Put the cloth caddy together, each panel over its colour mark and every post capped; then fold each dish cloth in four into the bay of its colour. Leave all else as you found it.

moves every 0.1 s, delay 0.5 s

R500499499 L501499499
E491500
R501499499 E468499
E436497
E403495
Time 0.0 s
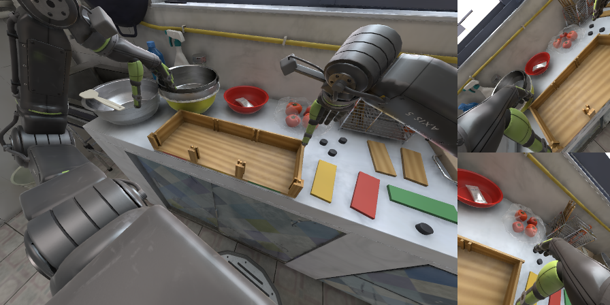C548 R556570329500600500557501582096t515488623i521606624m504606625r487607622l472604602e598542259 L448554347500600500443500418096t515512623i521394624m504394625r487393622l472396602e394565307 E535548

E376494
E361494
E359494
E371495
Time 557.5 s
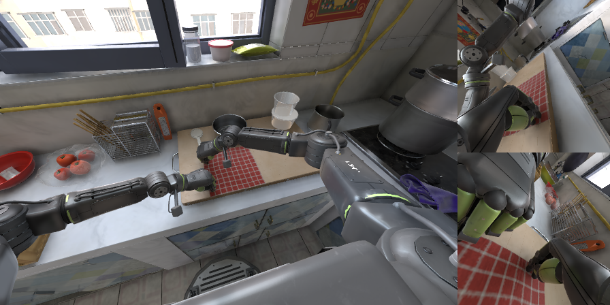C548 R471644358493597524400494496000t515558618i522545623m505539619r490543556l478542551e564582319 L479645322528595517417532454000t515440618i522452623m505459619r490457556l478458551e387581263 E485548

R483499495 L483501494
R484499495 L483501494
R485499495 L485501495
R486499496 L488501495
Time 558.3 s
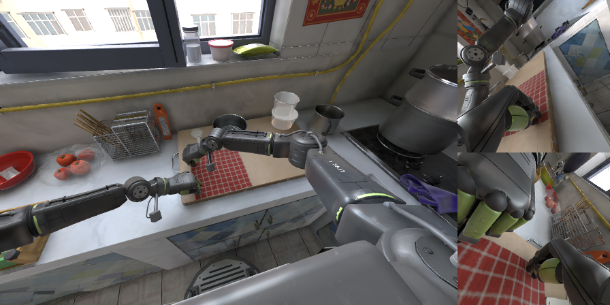C548 R456644354493597524400494496000t515558618i522545623m505539619r490543556l478542551e552583319 L464645318528595517417532454000t515440618i522452623m505459619r490457556l478458551e380580253 E485548

R501499499
hold
hold
hold
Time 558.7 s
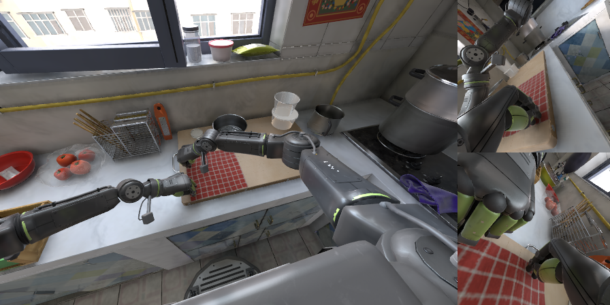C548 R453644353493597524400494496000t515558618i522545623m505539619r490543556l478542551e550583319 L462645317528595517417532454000t515440618i522452623m505459619r490457556l478458551e379580250 E485548

R502499499
hold
R502499500
hold
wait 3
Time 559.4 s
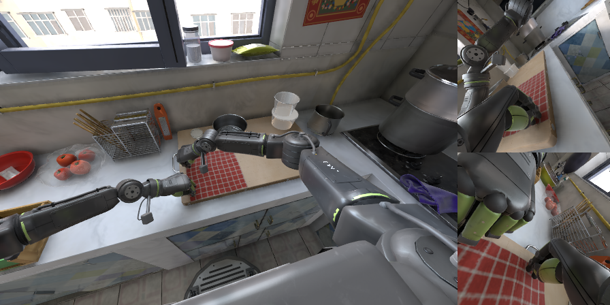C548 R453644353493597524400494496000t515558618i522545623m505539619r490543556l478542551e550583319 L462645317528595516417532454000t515440618i522452623m505459619r490457556l478458551e379580250 E485548

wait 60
R501497499 L501499499
R501495500t504516490 L501496499t504485491
R503491501t503508495i499494497m500501500r500499502l500499501 L503492499t503493496i499506497m500499501r499501502l500501501
R505487501500499500500t501492502i501504500m501511504r500499504l500499503e502491504 L506488500500501501500t501510503i500497500m501490504r500501504l500501503
R508487504498498499500t500476506i502513502m501517505r500497507l501497506 L510487501499503503500t500524506i502488502m501484505r500502508l501503506e503487514
R512490508495496499500t500478507i501510502m501516506r500498507l501498507 L515488502498504505500i501490503m501484507l501502507
R516493513493494498500t500471507i502516503m501520506r500499505 L521491504497506507500t500528507i502484503m501478507
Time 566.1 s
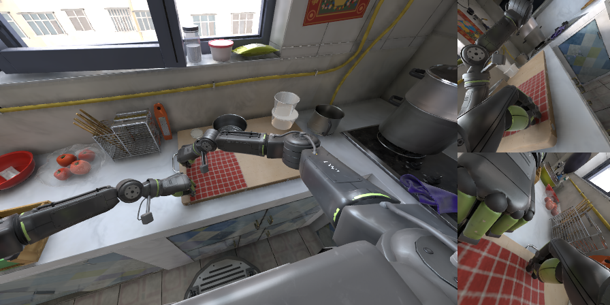C548 R453644353493597524400494496000t515558618i522545623m505539619r490543556l478542551e550583319 L462644317527595516417532454000t515440618i522452623m505459619r490457556l478458551e379580250 E485548

R519495515493493498500t500475507i502513503m501518507 L524494506496507509500t500526508i501487503m501482508r500500502
R519495515492493498500t500470508i502519503m501528508r500500502 L525494506496508510500t500532508i502481503m501471508r500500502
R520495515492493497500t500473509i502514504m501519509 L525494505496508510500t500528509i502485504m501481509
R519495514492492497500t500466509i502525505m501530510 L526493505496507509500t500534510i502478505m501470510e526489530
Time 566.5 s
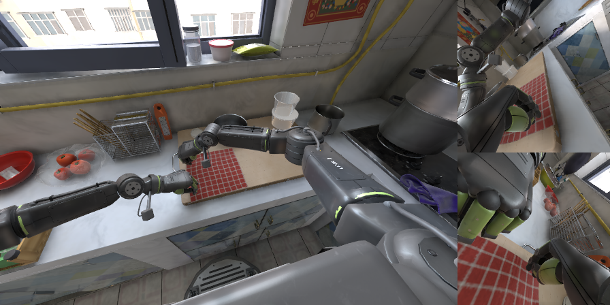C548 R456639355494598521400495493000t515557617i523548622m505542617r490540563l479539557e552579321 L465640318524596514414528457000t515442616i523452622m505458617r490459563l479461557e380574255 E485548

R518496514493493498500t500471509i501516505m501520510 L524494504497506508500t499530510i502484505m501480510e527489528
R516498512494495499500t500459509i501527505m501532510 L521497504498505506500t500536510i501472505m501468510e524493522
R515501509496496499500t500459510i501527505m501531510 L517502502498504504500t500542510
R512504506t500460510m501530510 L513505501499502502500m501470510
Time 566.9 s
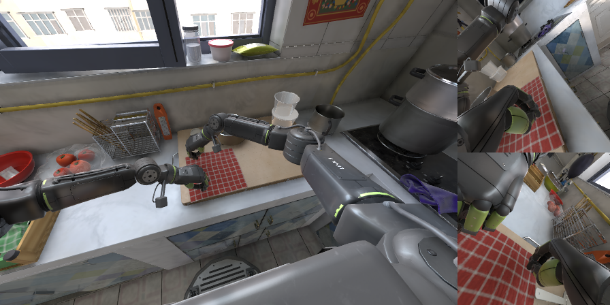C548 R464637361496600509402497483000t515557615i523549620m505544615r490540566l479539559e550579320 L475638320512599506407513466000t516443615i523450620m505455615r490460566l479461559e388570268 E485548

R510507504t500461510m501529511 L511507501t500541510m501471511
R509507503 L510507501t499517501i500492500m501489502
R508506503t499483502i500508500m501512503 L509507500m500496501
R507505502i500503500 L506505500i500499500
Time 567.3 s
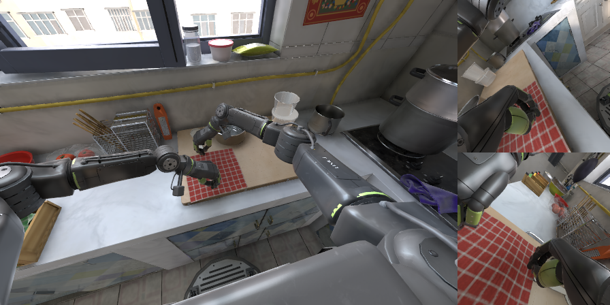C548 R471637366497600500403497475000t515557614i523552620m505547613r490540566l479539559e543578320 L483637322503600501404503473000t516442614i523447621m505452614r490460566l479461559e398567278 E485548

R504503500 L503502501
Rm500501500
R501499499
hold
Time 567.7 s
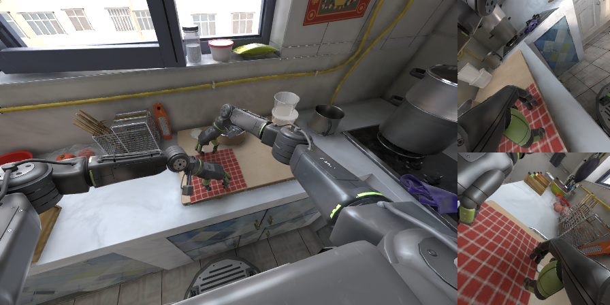C548 R475641369498600499403497474044t515518624i524577625m506576625r490540566l479539559e542579320 L488641323502600500404502473047t515484624i524421625m506422625r490460566l479461559e402569280 E485548

hold
hold
hold
R500498498 L501499499
hold
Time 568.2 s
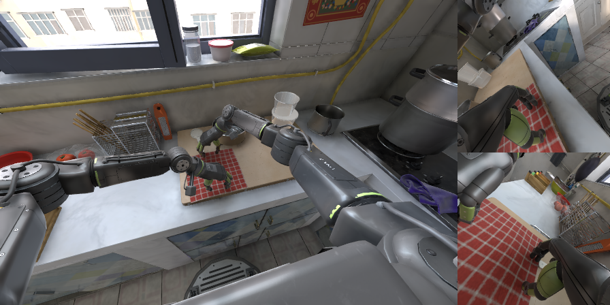C548 R476642369498600499403498474049t515515625i524579625m506579625r490540566l479539559e542580319 L488642323502600501404503473049t515485624i524421625m506421625r490460566l479461559e403570281 E485548

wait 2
R500501498500500499500 L501502499
R500503497 L502504499
R500505497 L502506499500500501500
R501506498 L502506499
R501504498500500499500 L501504498
R501502498 L500502498
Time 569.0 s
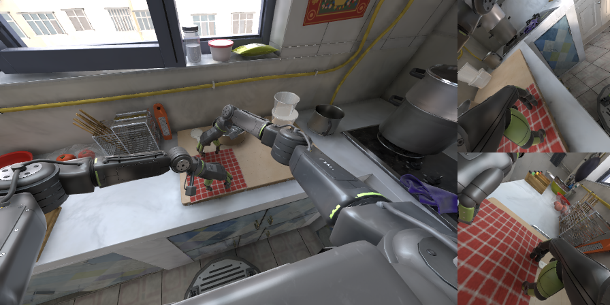C548 R476642369498600499403498474049t515515625i524579625m506579625r490540566l479539559e542580319 L489642323502600501404503473049t515485624i524421625m506421625r490460566l479461559e403570281 E485548

hold
Rt501499500
Lt501499501
Lt502498501
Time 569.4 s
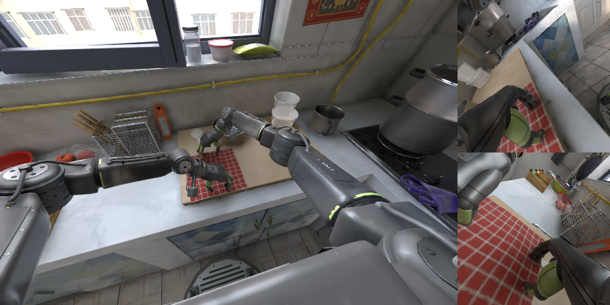C548 R476644369499600499403499474049t515515625i524579625m506579625r490540566l479539559e541580319 L489644324502600501404502473050t515486624i524421625m506421625r490460566l479461559e404571281 E485548

Rt501501500 Lt501498500
Rt501508499i500496500m500496500r500500499l500500499 Lt501490499i499504500m500504499r500500499
Rt501516498i499492499m500493499r500500497l500500498 Lt502481497i499509499m500508498r500500497l500500498
Rt502521496i499490499m500490498l501500497 Lt502476495i499511498m500511497l501500497
Rt501516497i499491499m500492498r500500497 Li500510498m500509498r500500497
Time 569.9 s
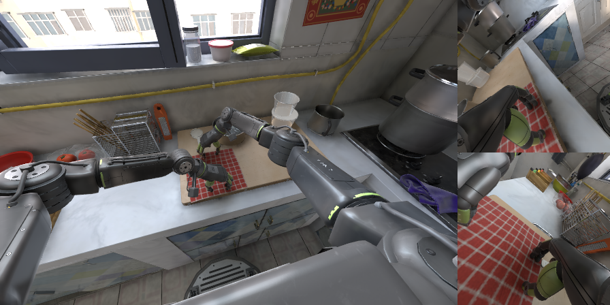C548 R476644369500600500403500474049t515515624i524579625m506578625r490540566l479539559e540580319 L489644324501600501404501473049t514486625i524421625m506421625r490460566l479461559e405571282 E485548

Rt500506499m500495499r500500497l501501497 Lt500494499i500506500m500505500r500500497l501499497
Rt499485503i501506501m500506502r500500502l500500502 Lt499518504i501492502m500493503r500500502l500500503
Ri501509501r500501504l500500502 Li501489503r500501503l499500503
Rt499486502i502510501 Li501488502
Rt499491501i501506501m500503501r500500502l500500502 L500502499t499509501i501492501r500500502l500500501
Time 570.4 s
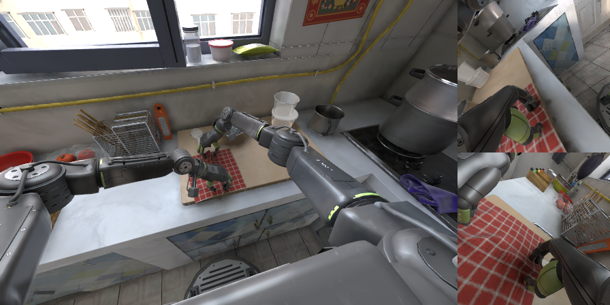C548 R476645369500600499403499474024t516532622i523571625m506570624r490540563l479539557e540580319 L489644324502600501404502473020t516466621i523430624m506431623r490460563l479461557e405571281 E485548

Rt500493501i500501500 Lt500506501
Rt500494501i500498500
Rt500499501i500495500m500499501 Lt500502501i500499500
Rt501508499i499496499m500497499r499500499 Lt500494499i499505499m500503499r500500499
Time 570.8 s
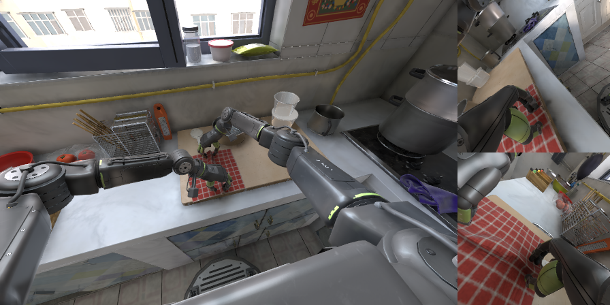C548 R476644369499600499403499474035t515524624i523574625m506573625r491540565l479539558e540580319 L489644324502600501404502473035t515476624i524426626m506426625r490460565l478461559e404571281 E485548

Rt501518497i499493499m500492498r500500497l500500498 Lt501486497i499509498m500507498r500500497l500499498
Rt502523495i499492498m500490497r500500497 Lt501481496i499511498m500509498l501500497
Rt501514497i500494499m500493498r500500497l501500497 Li499508499r500500497l501499497
Rt500503500i500497500m500497500r500500497 Lt500495500r500500497l501499498
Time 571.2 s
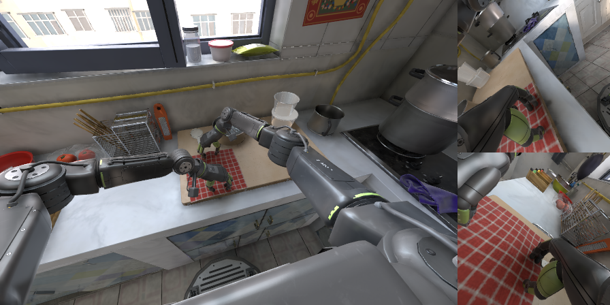C548 R476644369500600499403499474042t515518625i524575626m506574625r491540566l479539559e540580319 L489644324502600501404502473041t515480624i524422626m506425625r490460566l479461559e405571282 E485548

Rt499497502 Lt500502501i500502500m500501500l500500498
Rt499494502i500501501m500502501r500500499 Lt500506502i500500501m500499501r499500500l501500500
Rt499490502i500503501m500504502r500500502l500500502 Lt499510502i501498501m500496501r500500502l500500502
Rt499488502i501504501m500506502r500501504l500500503 Lt499512502i501496501m500495501r500499504l500500503
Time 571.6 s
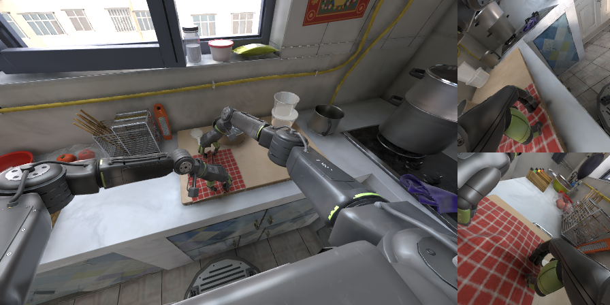C548 R476645369500600499403499474015t516537621i523568624m506566623r490540564l479539558e540580319 L489644324502600501404502473018t516465621i523431624m506433623r490460563l479461557e405572281 E485548

Rt499488502 Lt499510502m500496501l500500503
Rt500490501i501503500m500505501r500500502 Lt500509502i501496501r500500502
Rt500492501m500504501l500500501 Lt500509502i500496501r500500502
Rt500493501 Li500497501l500501501
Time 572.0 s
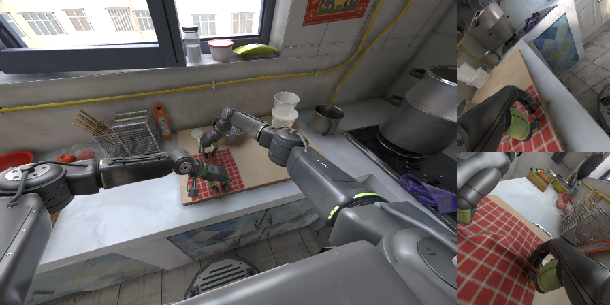C548 R476645369499600499403499474016t516535623i523567624m506565624r490540562l479539556e540580319 L489644324502600501404502473017t516466622i523433624m506434624r490460561l479460555e405572281 E485548

Rt500498500m500501500 Lt500502500i500499500
Rt501508499i499497500m500496499r499500499l500500499 Lt501495499i500503499m500502499r500500499
Rt502518496i499492499m500492498r500500497l500500498 Lt501489498i500506499m500504499r500500497l500500498
Rt503527492i498488497m499488496r500500497l501500497 Lt502484496i499508498m500506498l501500497
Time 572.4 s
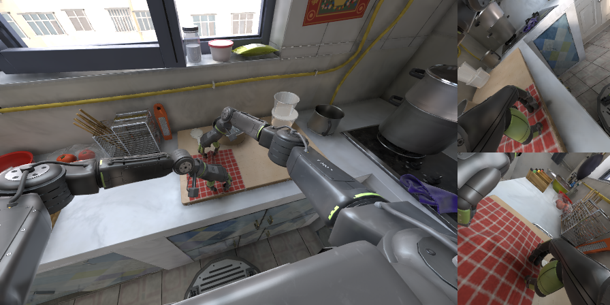C548 R476644369499600499403499474031t515525624i524571625m506570625r491540566l479539559e540580319 L490644324502600501404502473029t515474624i524430625m506430625r490460565l479460559e405571282 E485548

Rt503527490i498487496m499487495r500500497 Lt502479494i499510498m500509498r500500497
Rt501514495i499491498m500492498r500500497l501501497 Lt502481493i499511497m500510497r500500497l501499497
Rt499501501i500497500m500498501r500500497 Lt501490497i499507499m500506499
Rt499500501r500500497l500500498 Li499506499m500504499r499500497l500500498
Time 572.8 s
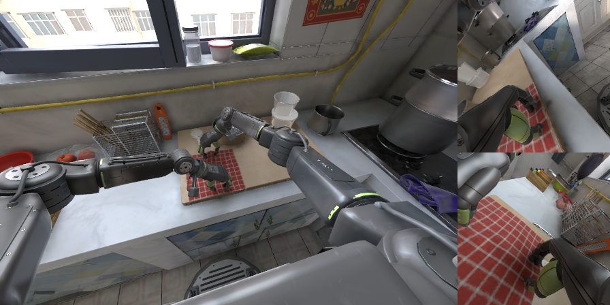C548 R476645369500600499403500474023t515529623i524568625m506567624r490540565l479539558e540580319 L489644324501600501404502473025t515472623i524431625m506431624r490460565l479461559e405571282 E485548

Rt499498502i500498500r500500497l500500498 Lt500497499i499505499r499500497l500500498
Rt499497502m500499501l500500498 Lt500495498i500506499m500504499l500500498
Rt499495503i500499501m500500501r500501498l500501498 Lt500496499r500499497l500499498
Rt500501500i500497500m500498500 Lt501489496i499509498m499507498l500499498
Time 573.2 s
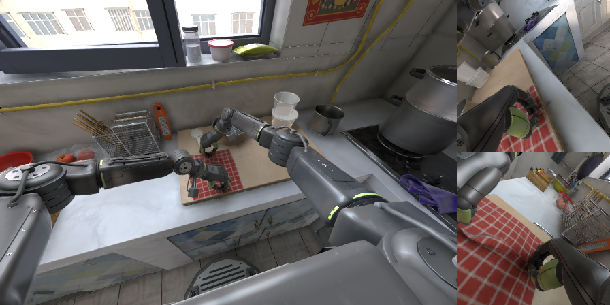C548 R476645369499600499403499474000t517547619i523560623m506558622r490540561l479540555e540580319 L489645324502600501404502473001t517455619i523439623m506440622r491460561l479460555e405572281 E485548

Rt500504499i500496499m500497499l500501499 Lt501488495i499509497
Rt501512495i499493498m500493498r499501499l500501499 Lt502480491i498513496m499510496r500499499l500499499
Rt501512495i499493498 Lt503480490i498514495m500510495
Rt502521490i498488496m500490495r499502499 Lt503478489i498515495m500511495r500498499
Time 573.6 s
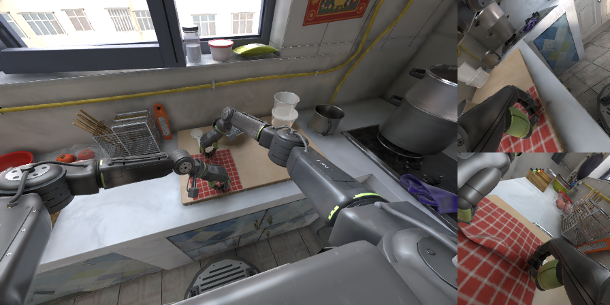C548 R476645369499600499403499474000t516543621i523559624m506557623r491540558l479540552e540580319 L489644324502600501404502473001t516456620i523440624m506441623r490460558l479460553e405572281 E485548

Rt503523488i498487495m499489494 Lt503478488i498516494m500512494
Rt503524487i498486495m499488494 Lt503477488
Rt503524487 Li497516494
Rt503524487
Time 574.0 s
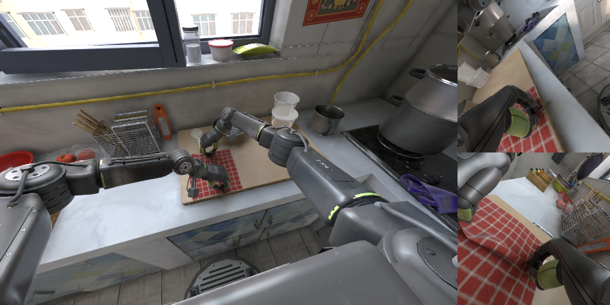C548 R476645369499600499403499474000t516544621i523557624m506555623r490541557l478541551e540580319 L490644324502600501404502473000t516455621i523440624m505442623r490458557l478459551e404572281 E485548

Rt503525487i498485494m500488494 Li496517494m499512494
hold
hold
Lt503476487m499512494
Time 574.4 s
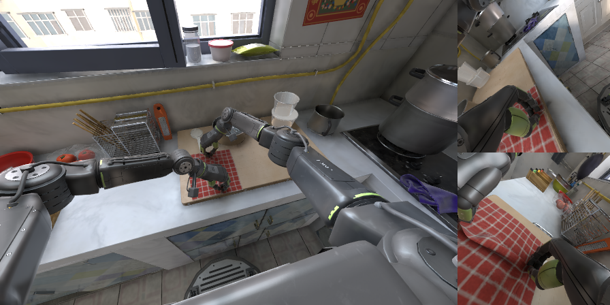C548 R476645369499600499403499474000t516544621i522557624m505553623r490543556l478541551e540580319 L490644324502600501404502473000t517455621i523440625m506443623r490457556l478458551e404572282 E485548

Rt503526486
hold
Lt502479490i498516494m499511495
L498501499t502481492i499514495m499510496
L498500499t501484493i499513496m499508496r500500501
L498499499t500495498i500508498m499503498r500502503l500500502
L498497498t498512502i500497500m499493501r500501505l501503505
L497496498t498517503i500493500m500491501r500502505l500502505
L497495498t498522502i500488500m500487501l500501503
L498495498t500513501i500492500m500492500r500500502l500500502
Lt500505500m500496500r500500502
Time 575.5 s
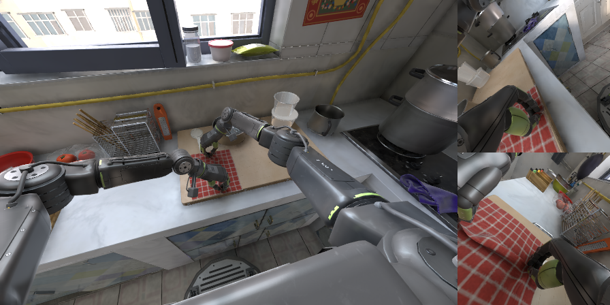C548 R476645369499600499403499474000t516545622i522557625m506553623r490543556l478541551e540580319 L489644324502600501404502473000t517456622i524440625m507443624r490458557l478459552e404571281 E485548

Ll501500502
L500499499r500500502
Lr500500502l500500502
hold
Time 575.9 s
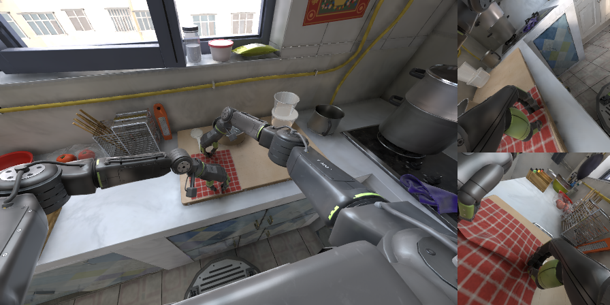C548 R476645369500600499403499474000t516545622i522557625m506553623r490543556l478541551e540580319 L488643323502600501404502473030t515476624i524431625m506430625r490459562l478461557e403570281 E485548

L500500499t500502500i500498500m500498500r500501501l500500501
L501502500
L502504500
L502504499
L501503499
L500502499
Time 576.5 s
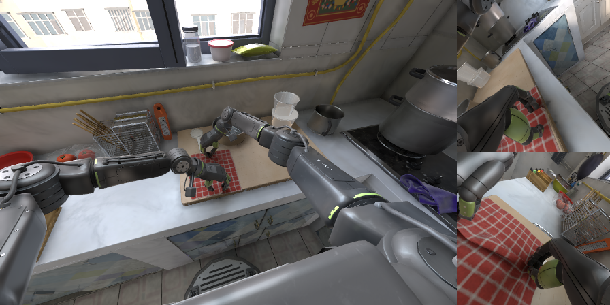C548 R476645369500600499403499474000t516545622i522557625m506553623r490543556l478541551e540580319 L488642323502600501404502473031t515476624i524430625m506430625r490459565l478461559e403570281 E485548

hold
L500502498
L501502499t501503500i500497500m500498500
L502502499
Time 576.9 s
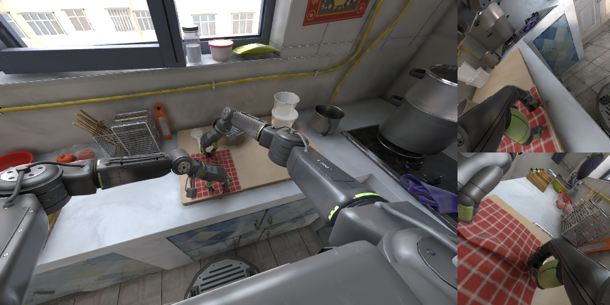C548 R476645369500600499403499474000t516545622i522557625m506553623r490543556l478541551e540580319 L489644323502600501404502473035t515479624i524428625m506428625r490460566l478461560e404571281 E485548

L502502499t501506500i500495500m500495500
L503502499t501506500
L503502500t501508500i500495500m500495500e505501503
L503502500t502508501i500496500e505501503
L502502500t502509501i500493500m500495500e502501501
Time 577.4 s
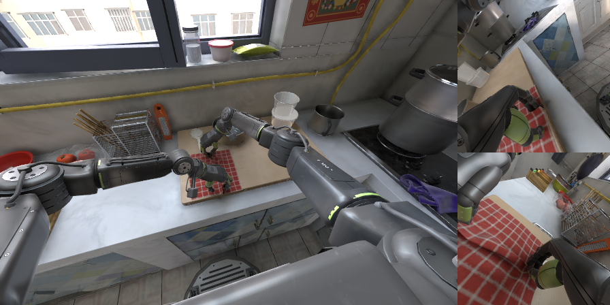C548 R476645369500600499403499474000t516545622i522557625m506553623r490543556l478541551e540580319 L489644323501600501404501473039t515480624i524426625m506426625r490460566l478461560e404571281 E485548

L502502499t501508500i500495500
L501503499t501510500i500495500m500495500
L501502499i500498500
L501502499
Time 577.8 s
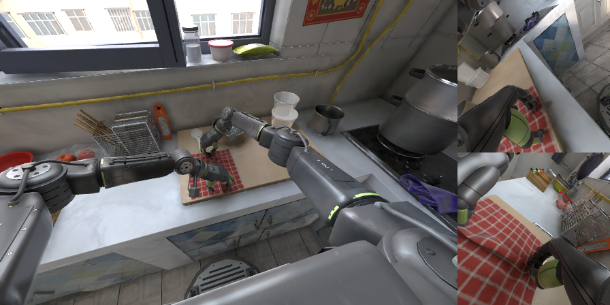C548 R476645369499600499403499474000t516545622i522557625m506553623r490543556l478541551e540580319 L490644324501600501404501473050t515486624i524421625m506421625r490460566l478461560e405571282 E485548

hold
Lt500501500i500501500m500501500
Lt500491500i500505500m500504500r500499499l500500499
Lt500483500i499508500m500507499r500500497l501500497
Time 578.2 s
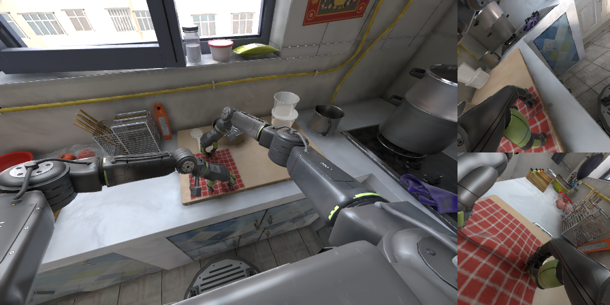C548 R476644369499600499403499474000t516545622i522557625m506553623r490543556l478541551e540580319 L491644324501600501404501473064t515495624i524415625m506416625r490460566l478461560e406571283 E485548

Lt501478499i499510500m500509499
Lt501484499r500500497l501499497
Lt500491499i500505500m500506500r500500497l501500498
Li500505500m500505500l500500498
Lt500499500r500500497l500500498
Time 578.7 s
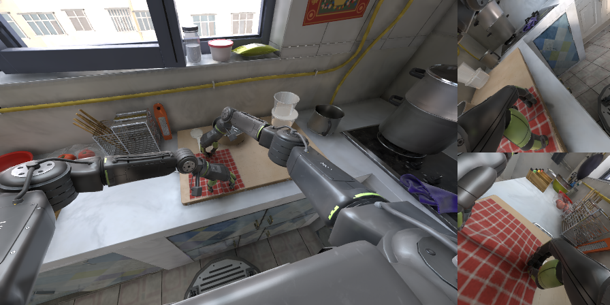C548 R476644369499600499403499474000t516545622i522557625m506553623r490543556l478541551e540580319 L492644324501600501404501473062t515495624i524418625m506417625r490460565l478461559e407571283 E485548

Lr499499498
Lt500501501i501502500m500501501r499498499l500499499
Lr500499501l500500501
Lr500500502l500500502
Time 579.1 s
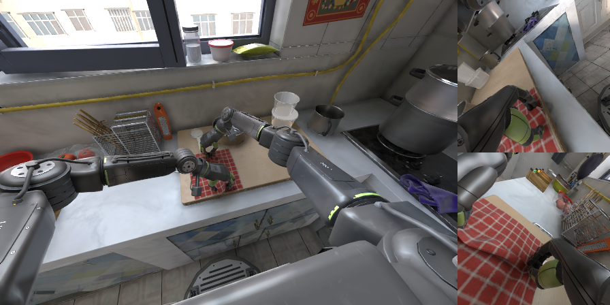C548 R476644369500600499403499474000t516545622i522557625m506553623r490543556l478541551e540580319 L492644324501600501404501473036t516477624i523426625m506426624r491460561l479460555e406571283 E485548

Li500501500m500502500r500500503
Lr500500503l500500502
Li500501500
Li500501500r500500502l501501502
hold
Li500501500
